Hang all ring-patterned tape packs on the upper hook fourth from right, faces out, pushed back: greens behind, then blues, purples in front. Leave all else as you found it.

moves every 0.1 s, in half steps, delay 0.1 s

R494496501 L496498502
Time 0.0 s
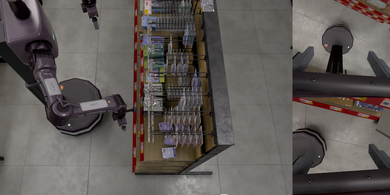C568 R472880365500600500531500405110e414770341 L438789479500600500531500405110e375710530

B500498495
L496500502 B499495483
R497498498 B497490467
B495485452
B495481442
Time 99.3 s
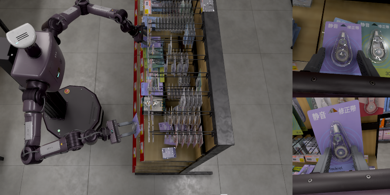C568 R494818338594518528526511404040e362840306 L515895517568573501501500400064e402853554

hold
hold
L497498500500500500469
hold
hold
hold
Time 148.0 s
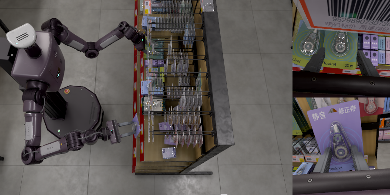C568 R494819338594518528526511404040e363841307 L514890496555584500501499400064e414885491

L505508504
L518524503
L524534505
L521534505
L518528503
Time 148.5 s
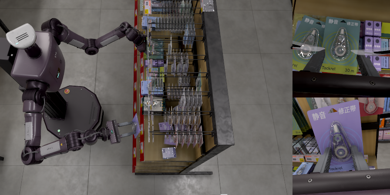C568 R494819338594518528526511404040e363841307 L518896497555584500501500400064e414885502

L513522502
L508514503
hold
L499500502
hold
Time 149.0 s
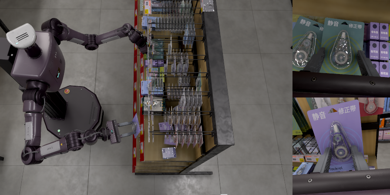C568 R494819338594518528526511404040e363841307 L521900497555584500501500400064e413884506

L496498502500500500469
hold
L499498502
hold
hold
hold
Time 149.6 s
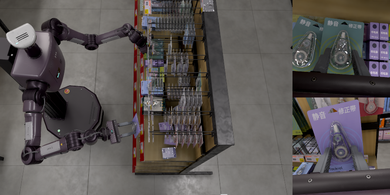C568 R494819338594518528526511404040e363841307 L521900497555584500501500400040e413884506

L492486501
L484466501
L480454500
L477458501
L482472501
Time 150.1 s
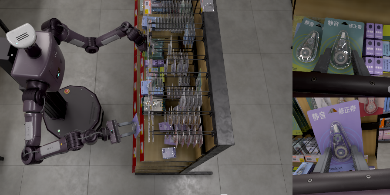C568 R494819338594518528526511404040e363841307 L517892497555584500501499400040e415884497

L490488503
L498496503
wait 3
L496498502
hold
L496498502
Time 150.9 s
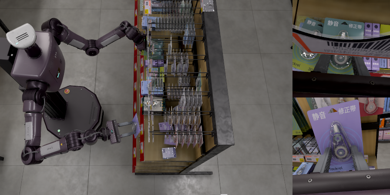C568 R494819338594518528526511404040e363841307 L516891497555584500501500400040e415884495

hold
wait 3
Le487510500
Le480516497
Le483516500
hold
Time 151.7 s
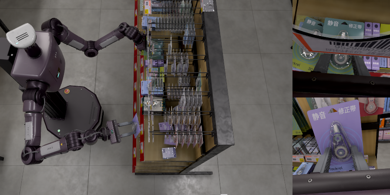C568 R494819338594518528526511404040e363841307 L516891497555584500501499400040e412887493

Le488510503
hold
Le488510503
hold
hold
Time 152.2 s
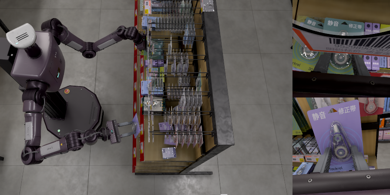C568 R494819338594518528526511404040e363841307 L516891497555584500501500400040e409889492

Le494504505
hold
L494498501
L475492494501502496500
L446484482499508492500
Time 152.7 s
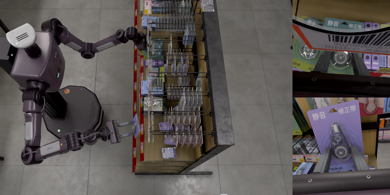C568 R494819338594518528526511404040e363841307 L514890496556583500500500400040e406891492

L420474473498512489500e438534476
L407470471500512487500e427534474
L410464460499514484500e429526465
L421456452498516483500e435516460
L440446436494518481500e450508463
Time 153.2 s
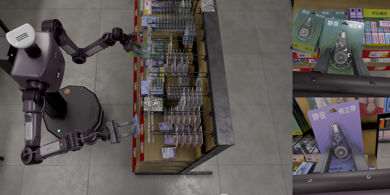C568 R494818338594518528526511404040e363840307 L491881486566574491488500401040e387899483

L459436425494518478500e468504476
L478430416493518475500e490502487
L493426415492518474500e506498492
L500426416492516474500e518496496
L502426417493514475500e521494498
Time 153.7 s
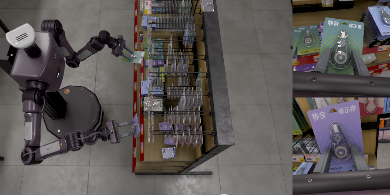C568 R494819338594518528526511404040e363840306 L486864465578558477472498404040e384899480

L504424418492510474500e529494511
L505424416491508471500
L506426415493504470500
L509426414491498471500
L511436421492494474500
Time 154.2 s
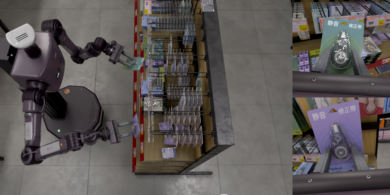C568 R494819338594518528526511404040e363840306 L488844441588535468466500406040e401894497

L511446431493494475500e618402585
L508452439495492476500e612384551
L505456444494490478500e605368526
L507460450494488481500e590360502
L507462453494488481500e573360475
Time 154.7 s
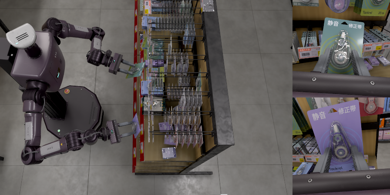C568 R494819338594518528526511404040e363841306 L491830423596512475475501403040e432858512

L506462452494488481500e560358450
L505460449494486481500e544356428
L506456445494484478500e521358411
L508450439493482475500e502374400
L513440440493482472500e492418404
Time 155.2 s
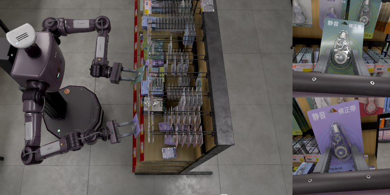C568 R494819338594518528526511404040e362840306 L495819408599491489489498401040e441817491

L520432443494488478500e492486424
L526434452497494488500
L529446471
L522462487500500500500
L511482498
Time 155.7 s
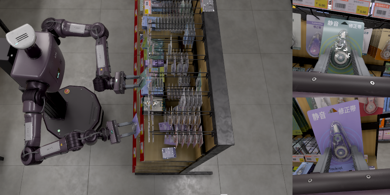C568 R494819338594518528526511404040e362840306 L502803395597477498497495400040e440818478

hold
L496500502501500498500
hold
hold
L496498505
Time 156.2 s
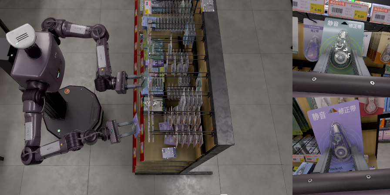C568 R494819338594518528526511404040e362840306 L503802394597477498497496400040e440819478

hold
L499492502
L504486498
L507484498
L507484498
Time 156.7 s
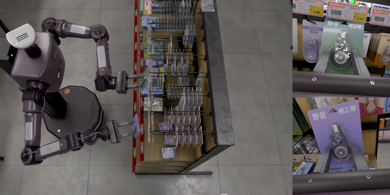C568 R494819338594518528526511404040e362840306 L504799394597477498497496400040e440820477

L507492500
L508498503
L509502504
L511506506
L512508504
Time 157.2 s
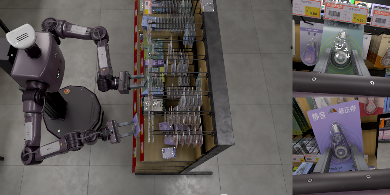C568 R494819338594518528526511404040e362840306 L507800393597477498497496400040e440823477

L515506504
L509502504
hold
hold
L496498502
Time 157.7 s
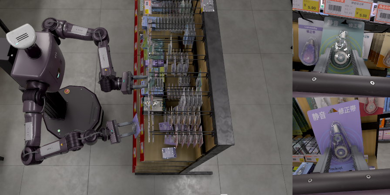C568 R494819338594518528526511404040e362840306 L510801394597477498497496400040e440825477

hold
L500500503500500497500
L506502505499498492500
L510504507500498490500
L510502507500498490500
L510502507500498490500
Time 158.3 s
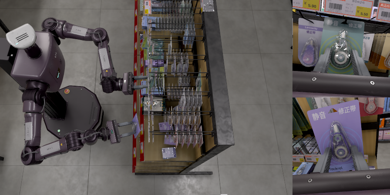C568 R494819338594518528526511404040e362840306 L512802394596471500498496400040e440825476

L511500506500498490500
L514498505500498490500
L515498504498496489500
L515496504498496489500
L514496505500498490524
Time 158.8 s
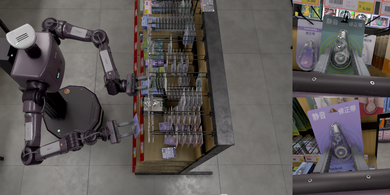C568 R494819338594518528526511404040e362840306 L516803394593462502500496400040e439826472

L508496506
hold
hold
hold
hold
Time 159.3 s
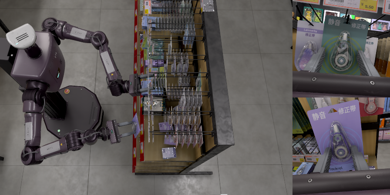C568 R494818338594518528526511404040e362840306 L518802394591459502500496400064e438826471

hold
Le499484502
Le500468507
Le500462510
Le498464509
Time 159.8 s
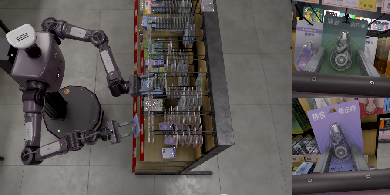C568 R494819338594518528526511404040e362840306 L518802394591459502500496400064e439820473

Le497466508
L496498502500500500500e498474506
Le495478504
Le495476504
L498490503500500500500e493478500
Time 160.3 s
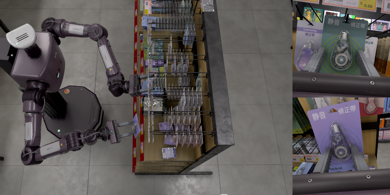C568 R494819338594518528526511404040e362840306 L518802394591459502501496400064e438810476

L492464501502500494500e492476497
L492438501504500488500
L503432502505500486500
L518444506503498490500
L537468507502500494500
